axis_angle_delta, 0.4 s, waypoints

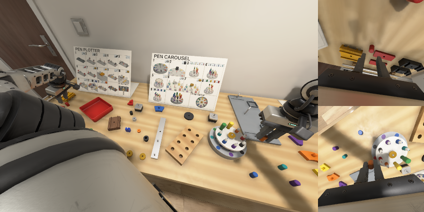R 498 -118 915, -1 -1 -100, -24 97 0, 16. L 100 818 837, -22 34 -91, -84 -55 0, 31. Base. Head 40 45. Camera 102 52 1268, 54 45 -71, 64 -77 0

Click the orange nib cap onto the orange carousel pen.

right position: 3.2 6.2 -0.9; rotation: 0.46 -0.89 0.03 0.5; gripper: 0.0
left position: 0.0 0.0 0.0
base: 0.0 0.0 0.0
